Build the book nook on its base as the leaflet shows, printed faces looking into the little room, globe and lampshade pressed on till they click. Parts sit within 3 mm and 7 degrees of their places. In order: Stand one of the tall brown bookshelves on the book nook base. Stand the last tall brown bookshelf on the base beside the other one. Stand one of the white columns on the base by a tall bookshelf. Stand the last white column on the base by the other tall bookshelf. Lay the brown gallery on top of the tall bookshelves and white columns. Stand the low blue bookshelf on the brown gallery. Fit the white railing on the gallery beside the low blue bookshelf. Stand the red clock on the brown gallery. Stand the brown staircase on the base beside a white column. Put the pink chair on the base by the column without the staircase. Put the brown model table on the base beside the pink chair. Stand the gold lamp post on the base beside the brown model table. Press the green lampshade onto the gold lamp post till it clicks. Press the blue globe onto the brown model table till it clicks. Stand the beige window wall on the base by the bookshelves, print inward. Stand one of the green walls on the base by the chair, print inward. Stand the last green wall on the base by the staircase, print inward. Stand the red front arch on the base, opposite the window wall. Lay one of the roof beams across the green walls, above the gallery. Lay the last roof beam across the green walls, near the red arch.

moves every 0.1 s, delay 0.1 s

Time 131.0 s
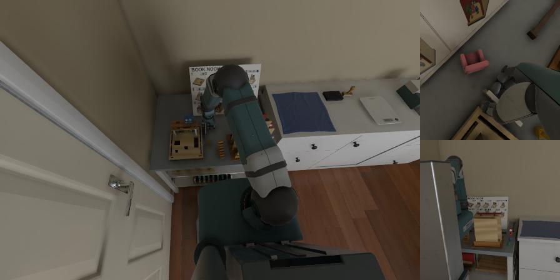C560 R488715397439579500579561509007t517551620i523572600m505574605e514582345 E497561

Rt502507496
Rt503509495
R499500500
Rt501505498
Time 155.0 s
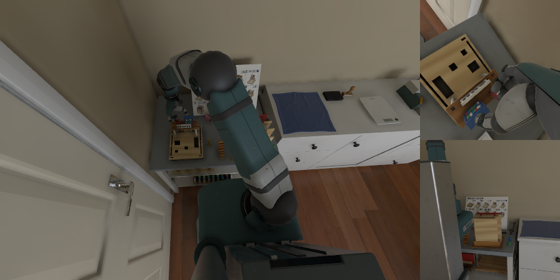C560 R468669381556581518421559482029t515530624i523574600m505575605e503557323 E497561

R551514476499499499500
R551514476498499499500
R550514477498500499500
R549516477498501499500
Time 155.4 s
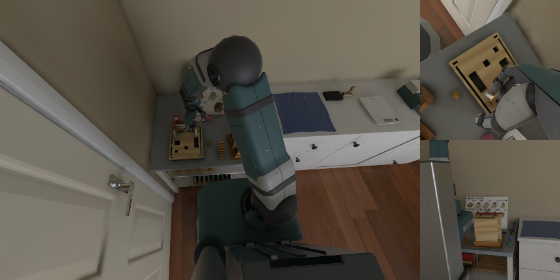C560 R491675371557580518422560480029t515530624i523574600m505575605e512549320 E497561

R546521478
R541524481499501499500
R528525487499502499500
R515524492
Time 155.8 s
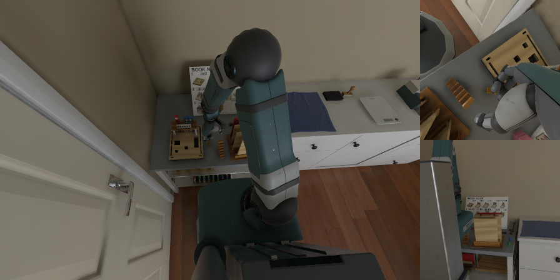C560 R511684362558580516423560480029t515530624i523574600m505575605e519548322 E497561

R506515496
hold
R500500500500500500500
hold
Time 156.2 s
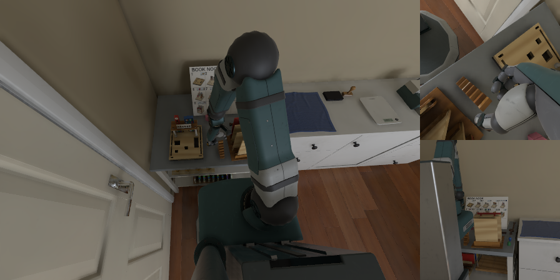C560 R515691359558580515423560480029t515530624i523574600m505575605e520551326 E497561

hold
hold
R500499500t500490500
hold
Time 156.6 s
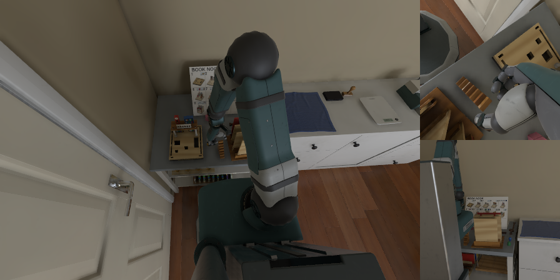C560 R515691359558580515423560480029t515530624i523574600m505575605e520551326 E497561

hold
hold
hold
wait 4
R503510501500499500500
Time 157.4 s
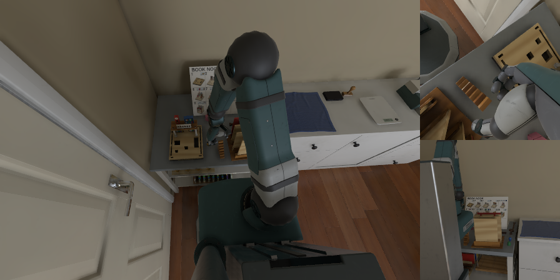C560 R515690359558580515423560480039t515520624i523574600m505575605e520551326 E497561

R505519501
R503522501
R501521500
R500517500
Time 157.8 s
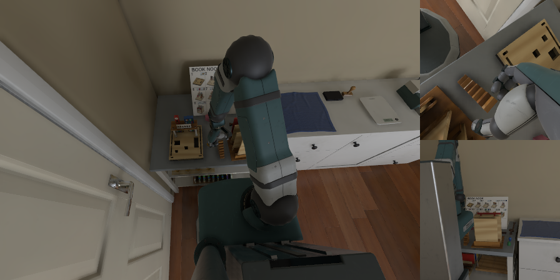C560 R516697360558580515423560479039t515520624i523574600m505575605e519556330 E497561

R501512500
R502507500
R503504500
R502502500500501500500
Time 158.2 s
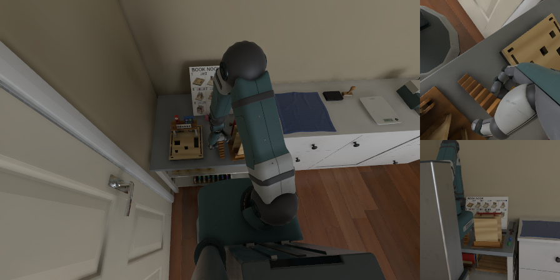C560 R517703360558580515423560479039t515520624i523574600m505575605e518560334 E497561

hold
hold
Rt500506500
Rt498506500
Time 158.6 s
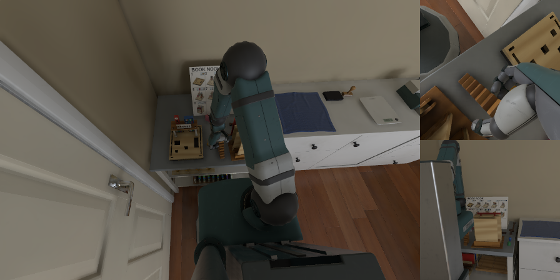C560 R517703360558580515423560480039t515520624i523574600m505575605e518561334 E497561

Rt499510498
Rt500510498
Rt501510498
Rt501509498
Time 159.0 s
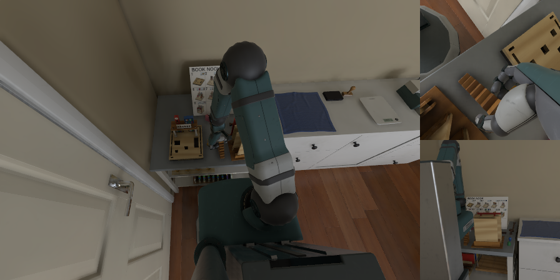C560 R517703360558580515423560480028t514531623i523574600m505575605e518561334 E497561

Rt501509498
Rt501509498
Rt501509498m500499500
Rt501509498
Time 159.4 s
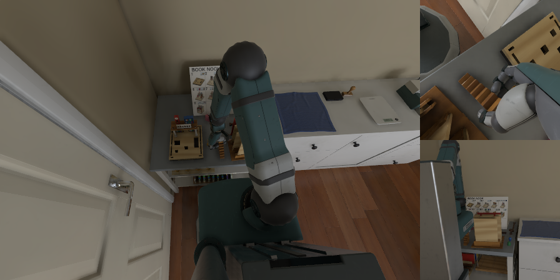C560 R517703360558580515423560480022t515538622i523574600m505576605e518560334 E497561

Ri500499500
Rt501509497
R501500500
R501497500
R500493500
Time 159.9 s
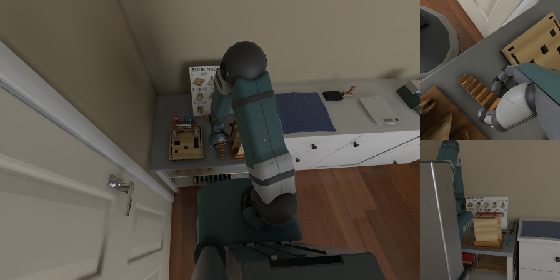C560 R517703360558580515423560480021t516539622i523575600m505577605e518560334 E497561

R500489500t501507498
R500488500
R500492500t501507497
Rt501508497
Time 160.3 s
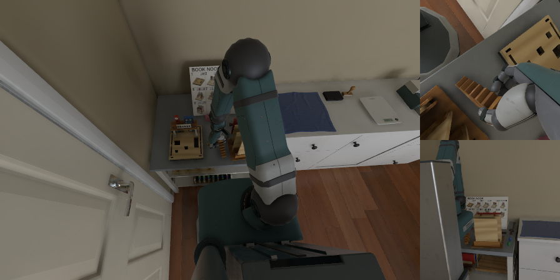C560 R517699360558580515423560480020t516541622i523575600m505577605e519557332 E497561

hold
Rt502508498
R499499500
R494493498500499500500
